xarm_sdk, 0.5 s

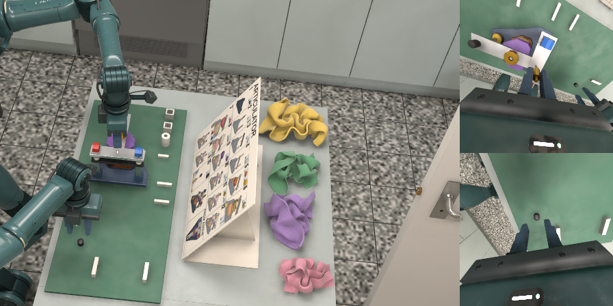R 391 -219 73, 0 0 -100, 100 1 0, 32. L 450 -1 166, 0 0 -100, 18 -98 0, 15. Base. Camera 672 -1226 1543, 4 66 -75, 99 6 10
right.set_servo_cartesian([391.3, -219.4, 72.7, 179.8, 0.2, 90.6])
right.set_gripper_position(249)
left.set_servo_cartesian([450.3, -0.9, 165.6, 180.0, 0.0, 10.2])
left.set_gripper_position(114)
base.move(0.0, 0.0, 0.0)

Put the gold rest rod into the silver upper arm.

right.set_servo_cartesian([391.2, -219.2, 72.4, 179.8, 0.2, 90.6])
left.set_servo_cartesian([450.5, -1.2, 162.3, 179.9, -0.1, 10.1])
left.set_gripper_position(0)
base.move(-0.1, -0.3, 0.0)
